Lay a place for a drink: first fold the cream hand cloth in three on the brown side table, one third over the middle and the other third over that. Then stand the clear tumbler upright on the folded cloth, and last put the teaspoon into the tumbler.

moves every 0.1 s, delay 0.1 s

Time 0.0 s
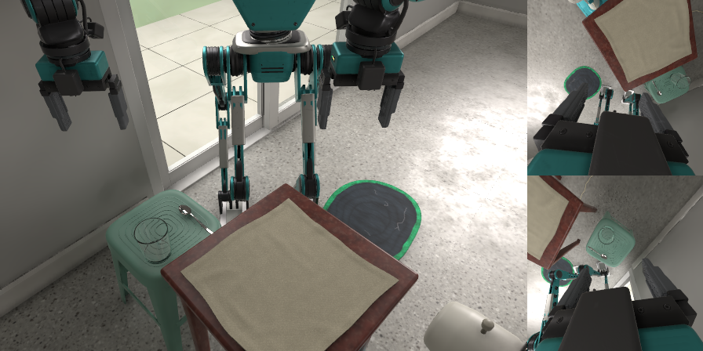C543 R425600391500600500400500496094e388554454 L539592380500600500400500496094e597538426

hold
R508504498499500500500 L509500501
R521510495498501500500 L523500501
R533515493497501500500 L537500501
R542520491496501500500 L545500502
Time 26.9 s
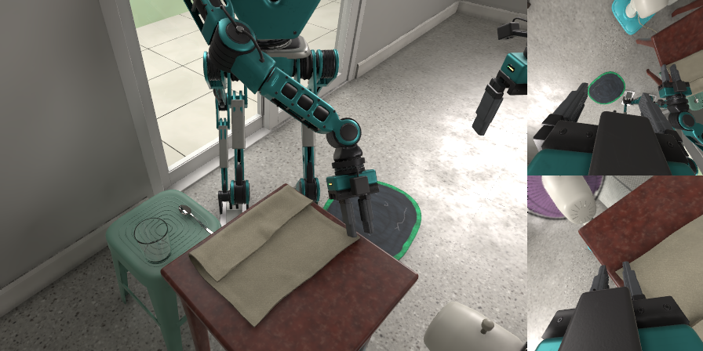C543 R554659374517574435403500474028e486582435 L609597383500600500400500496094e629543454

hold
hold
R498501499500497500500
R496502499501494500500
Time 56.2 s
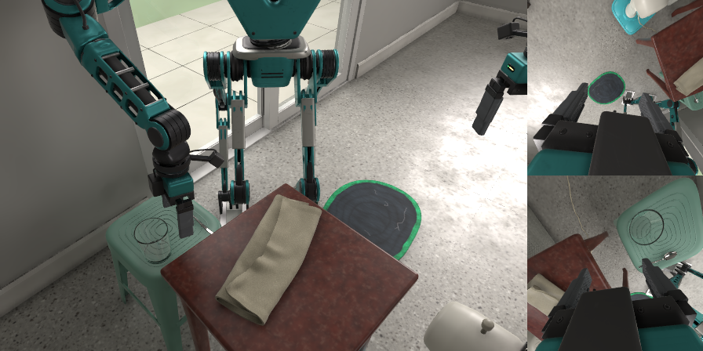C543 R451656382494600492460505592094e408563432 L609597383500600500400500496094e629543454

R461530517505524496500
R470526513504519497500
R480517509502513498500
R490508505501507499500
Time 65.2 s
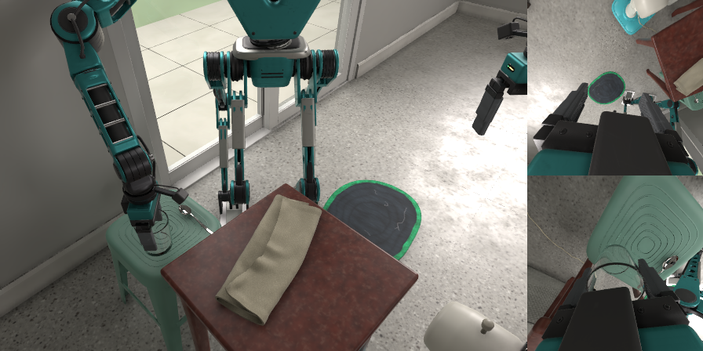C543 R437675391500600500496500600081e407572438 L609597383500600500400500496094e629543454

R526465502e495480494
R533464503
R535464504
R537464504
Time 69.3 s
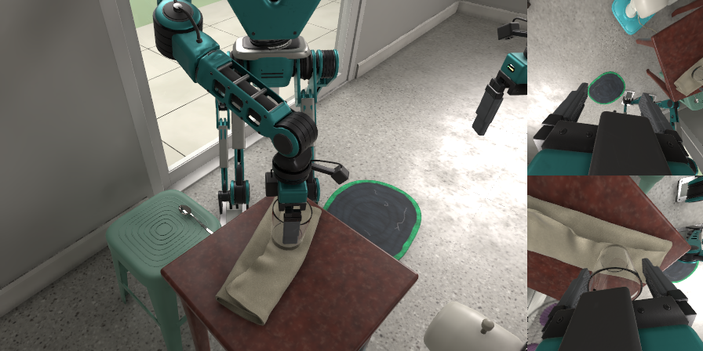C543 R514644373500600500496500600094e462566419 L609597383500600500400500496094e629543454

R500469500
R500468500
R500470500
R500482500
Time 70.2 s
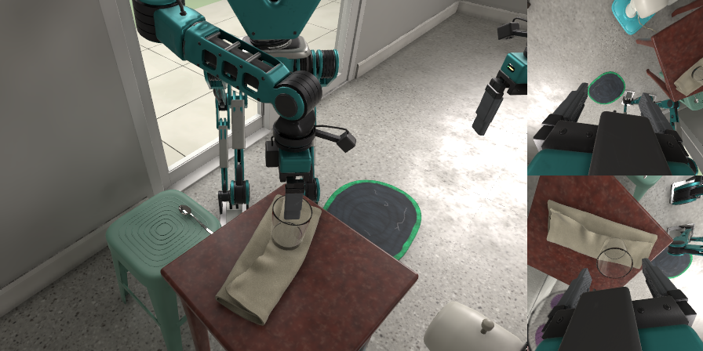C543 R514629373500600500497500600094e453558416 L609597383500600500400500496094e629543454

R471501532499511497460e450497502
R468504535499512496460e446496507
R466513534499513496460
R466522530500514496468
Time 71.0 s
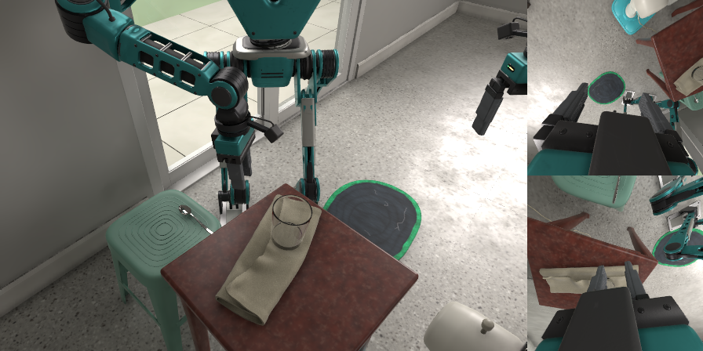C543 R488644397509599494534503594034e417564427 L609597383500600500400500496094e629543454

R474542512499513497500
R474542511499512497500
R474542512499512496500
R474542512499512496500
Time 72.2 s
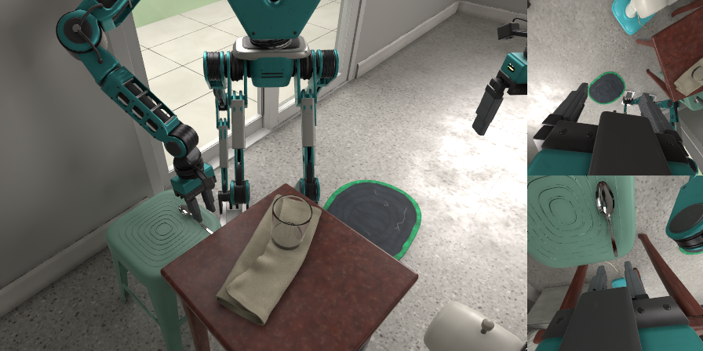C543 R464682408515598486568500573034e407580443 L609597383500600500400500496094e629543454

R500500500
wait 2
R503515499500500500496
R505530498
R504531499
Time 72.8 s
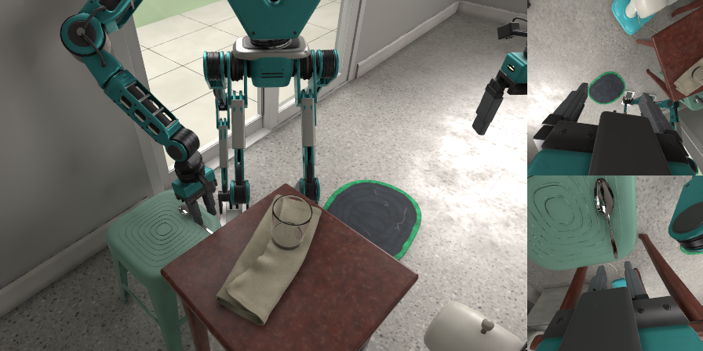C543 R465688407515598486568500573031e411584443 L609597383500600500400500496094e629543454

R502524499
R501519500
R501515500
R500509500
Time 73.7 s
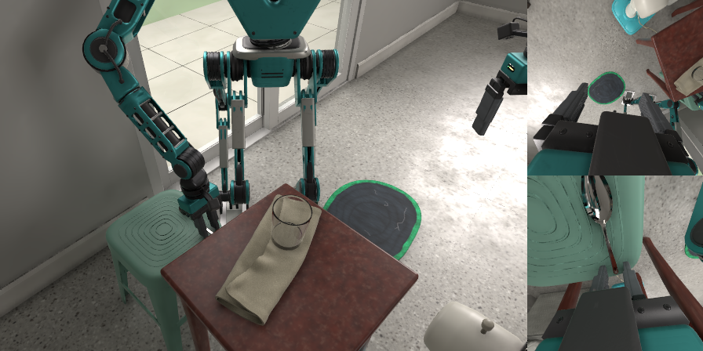C543 R466697407515598486568500573020e417589443 L609597383500600500400500496094e629543454

hold
hold
hold
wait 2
R500485500
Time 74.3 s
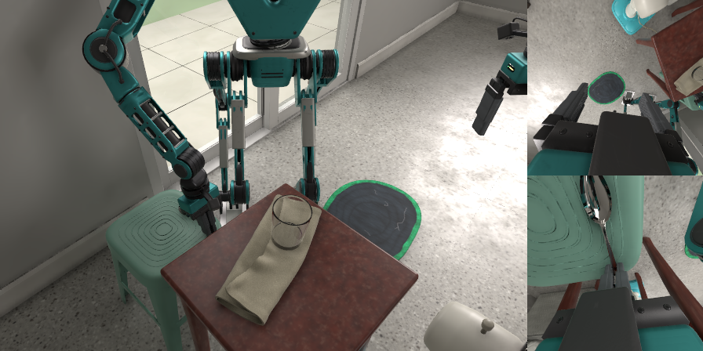C543 R466697407515598486568500573008e417589443 L609597383500600500400500496094e629543454

R501470499e483482497
R505462496499499497500e481479496
R511460494498497494500e482480498
R520457488495495490500e484480498
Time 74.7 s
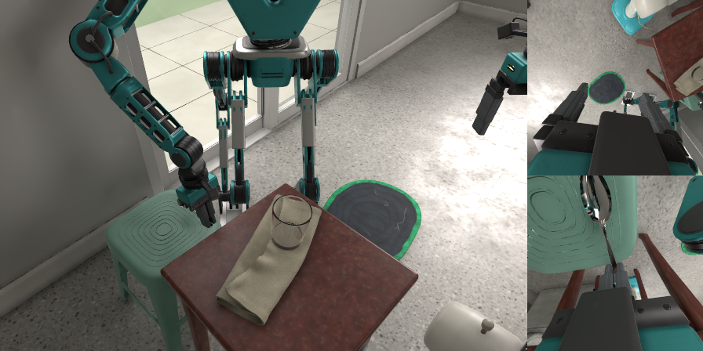C543 R468685406518597485567499574008e409581442 L609597383500600500400500496094e629543454

R527455485494493487500
R529454484494492485500
R529454483493492484500
R529454483493492484500
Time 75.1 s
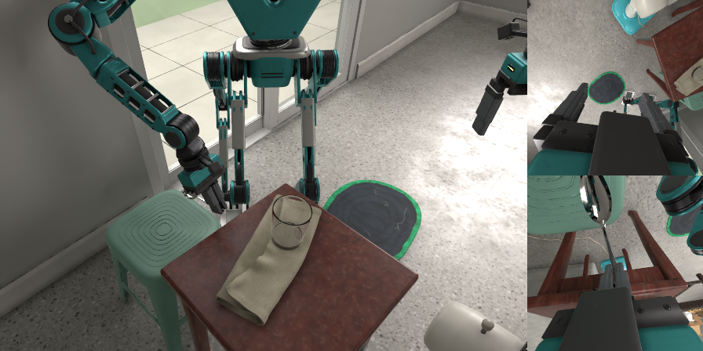C543 R477667401536591480560495580008e405575442 L609597383500600500400500496094e629543454

R529453483493492485500
R529453483493493485500e499483492
R529453484493493485500
R529453484493492485500
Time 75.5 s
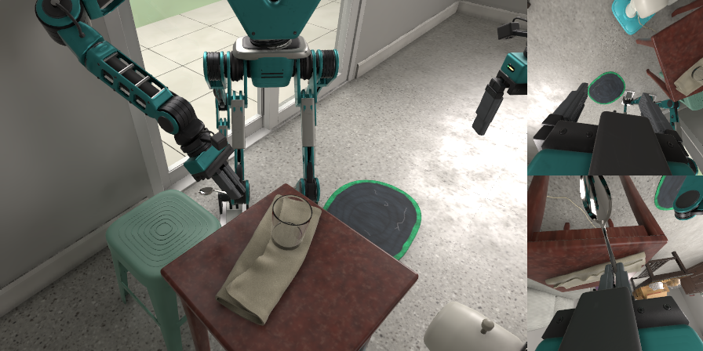C543 R492644392561576475547491588008e403566439 L609597383500600500400500496094e629543454

R529452485493492485500
R528452485493492485500
R528453485493492485500
R530454484493492484500
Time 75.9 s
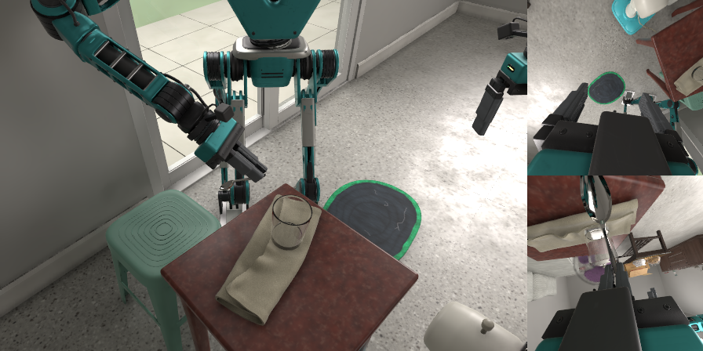C543 R504622385578557477534492594008e404567438 L609597383500600500400500496094e629543454

R532456482493492484500
R536464479493492484500
R540474478492492484500
R537486480493493486500
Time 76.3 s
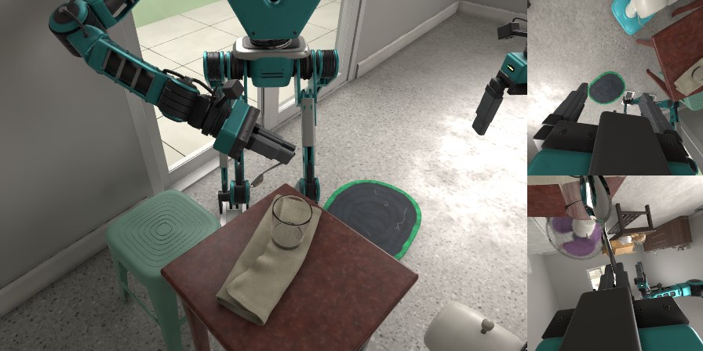C543 R519605376592534483520496598008e417579435 L609597383500600500400500496094e629543454

R530494483495495489500
R517498490497497494500
R506500497
R500500499
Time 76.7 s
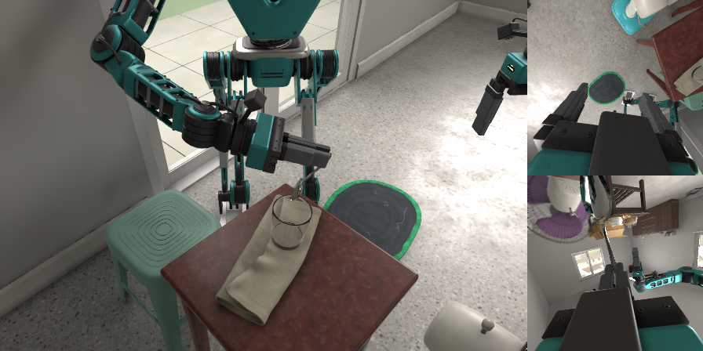C543 R530602370597520487513500599008e428584433 L609597383500600500400500496094e629543454

hold
hold
hold
R497511500
R495522500
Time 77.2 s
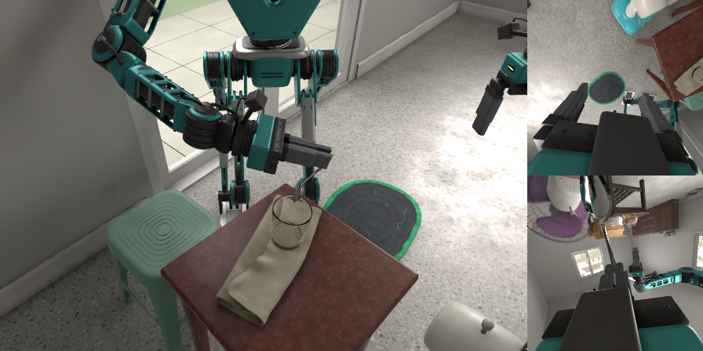C543 R529604370597521487513500599008e428585433 L610597383500600500400500496094e629543454

R495528501
R495527501
R495526501
R496524501
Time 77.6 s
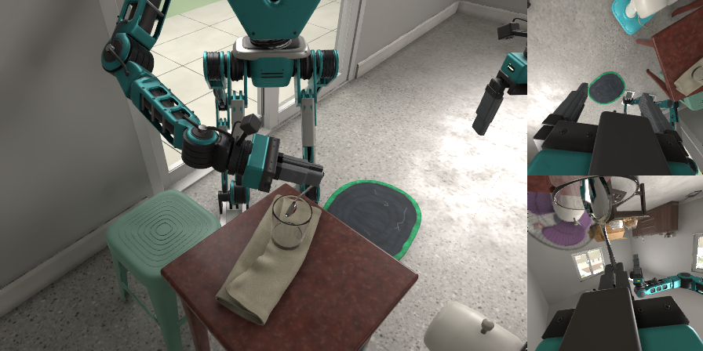C543 R527616371597521487513500599008e431590436 L609597383500600500400500496094e629543454

R497519501
R497515500
R498513500
R499513500
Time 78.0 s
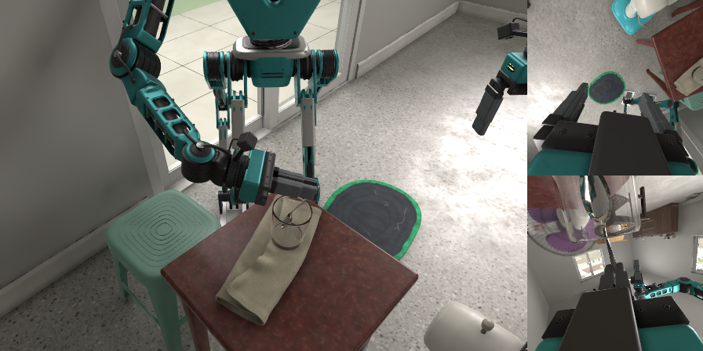C543 R526623371597521487513500599008e434593438 L609597383500600500400500496094e629543454

R499513500
R499512500
R499507500
hold
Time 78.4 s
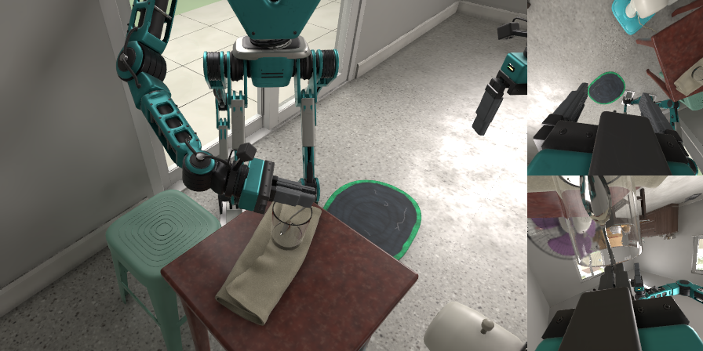C543 R525628371597521487513500599008e436594438 L609597383500600500400500496094e629543454

hold
hold
R500500500500500500518
hold
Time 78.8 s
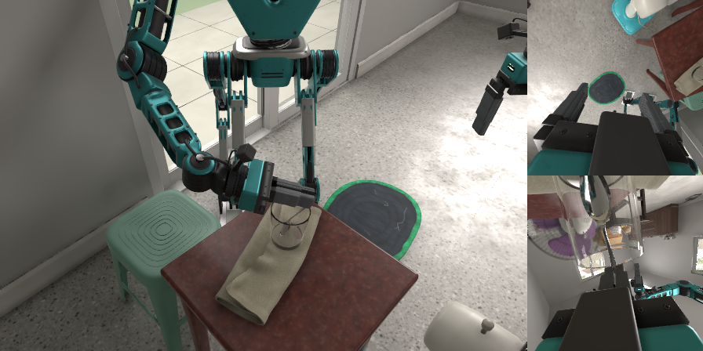C543 R525628371597521487513500599008e436594438 L609597383500600500400500496094e629543454

hold
hold
hold
hold
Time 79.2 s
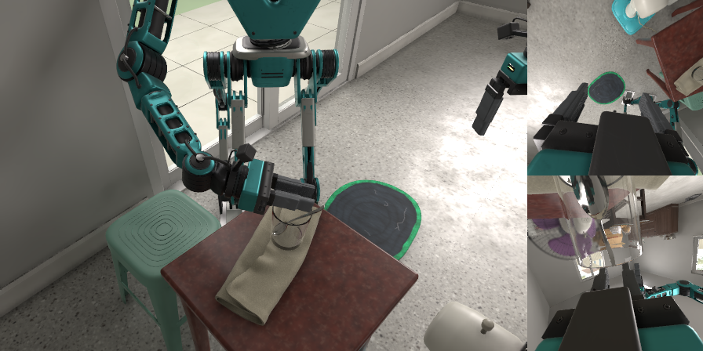C543 R525628371597521487513500599026e436594438 L609597383500600500400500496094e629543454

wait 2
R491492501
R481483503
R477479505500500501500
R478478508500500503500
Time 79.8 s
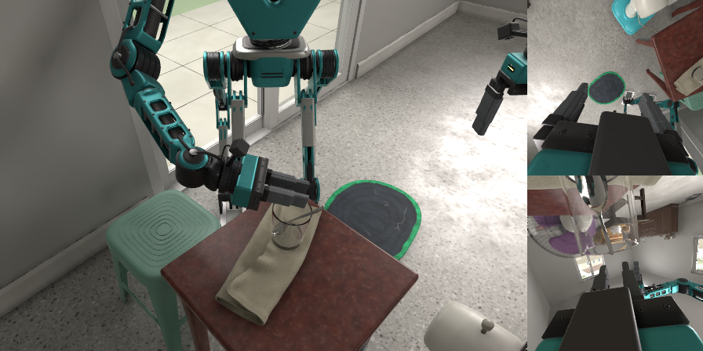C543 R520623372597521487513500599026e427593440 L609597383500600500400500496094e629543454

R478476516501500507500
R479474524502500511500
R480474531502500514500
R481474534502500516500e459451500
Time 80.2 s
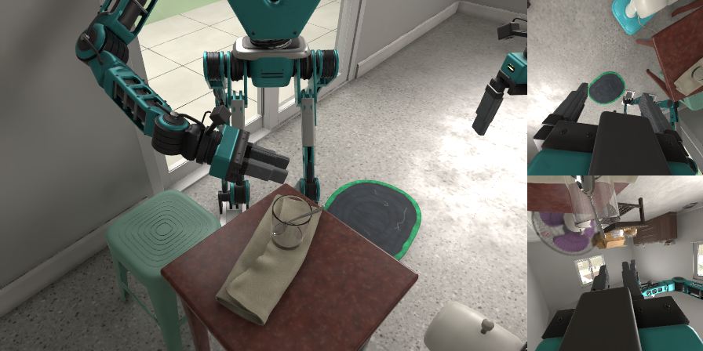C543 R510613380593534487514500599026e408580442 L609597383500600500400500496094e629543454

R484477532502499515500e469453499
R487482525502499512500
R493490514502500507500
R498497505
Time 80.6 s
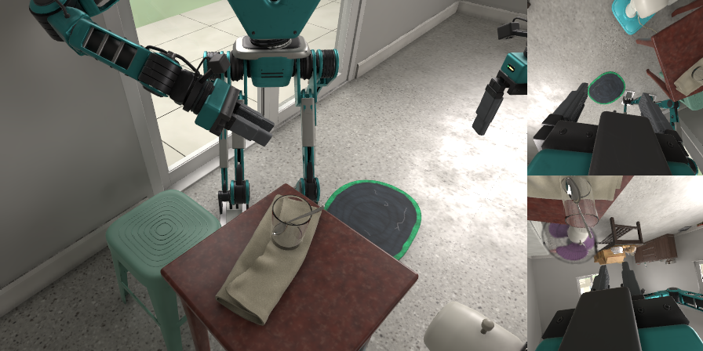C543 R504603392584552488514501599026e398565442 L609597383500600500400500496094e629543454

hold
R500500500500499500500
hold
hold
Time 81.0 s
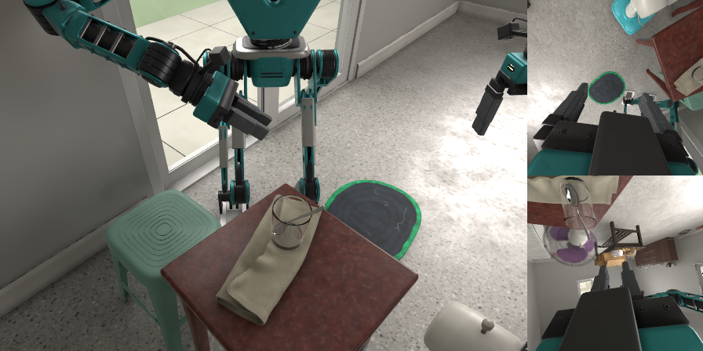C543 R504603393584553488514500599026e398565442 L609597383500600500400500496094e629543454

hold
hold
hold
hold
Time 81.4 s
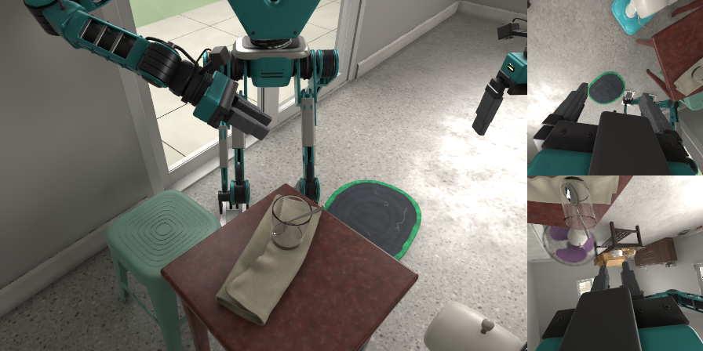C543 R504603393584553489513500599026e398565442 L609597383500600500400500496094e629543454

hold
hold
hold
hold
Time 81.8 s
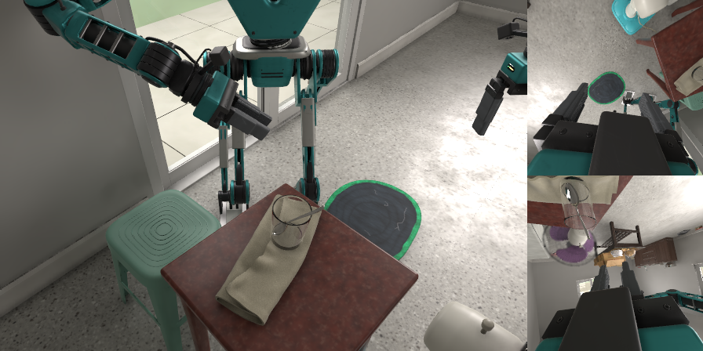C543 R504603393584553489513500599026e398565442 L609597383500600500400500496094e629543454

done
